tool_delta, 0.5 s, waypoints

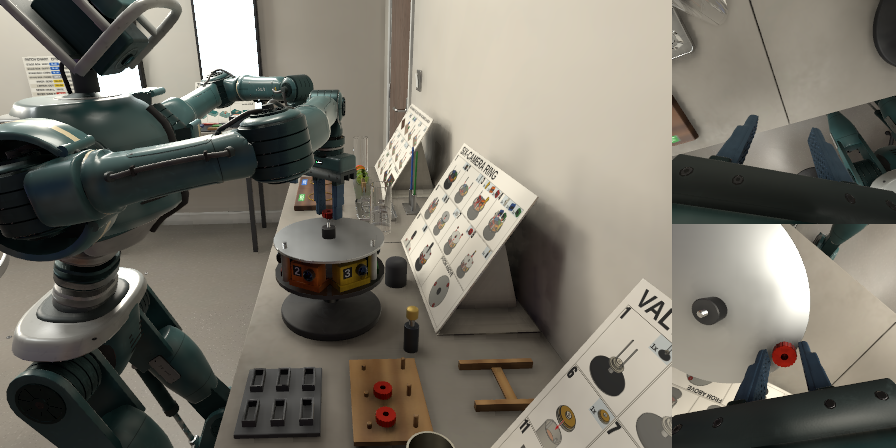R -22 321 873, 0 100 0, -74 0 68, 36. L -93 307 1103, 0 100 0, -49 0 -87, 62. Base. Camera 505, -1 37 93, 100 2 0

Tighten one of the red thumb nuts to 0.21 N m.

R500500501500500486482 L500500500 B499500500
